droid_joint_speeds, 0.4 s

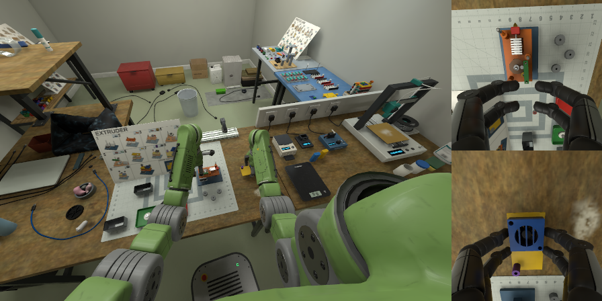R joints 14 -2 46 58 135 127 -54, 514 -302 43, 0 0 -100, -100 7 0, 54, tips 18 -35 146, 18 35 146, -18 35 146, -18 -35 146. L joints -24 29 13 72 119 149 135, 550 -13 116, 0 1 -100, -99 14 0, 22, tips 18 19 131, 18 -19 131, -18 -19 131, -18 19 131. Torso joints 848. Base. Camera 108 -24 789, 60 -18 -78, -29 -96 0

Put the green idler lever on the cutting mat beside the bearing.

[0.00, 0.00, 0.00, 0.00, 0.00, 0.00, 0.00, 0.69, 0.000, 0.000, 0.000, 0.000, 0.000, 0.000, 0.000, 0.000, 0.000, 0.000, 0.000, 0.000, -0.02, 0.02, -0.02, -0.01, 0.00, 0.00, 0.14, 0.83, 0.000, 0.000, 0.000, 0.000, 0.000, 0.000, 0.000, 0.000, 0.000, 0.000, 0.000, 0.000, 0.000, 0.000, 0.000, 0.000]
